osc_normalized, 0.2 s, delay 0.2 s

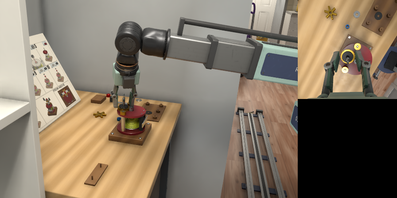R 711 -16 112, 11 -32 -94, -93 -37 1, 39. Base. Camera 557 847 466, 8 -93 -36, -99 -10 4

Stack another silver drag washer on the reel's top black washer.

[0.000, 0.000, 0.012, 0.000, 0.000, 0.000, 0.11, 0.000, 0.000, 0.000]
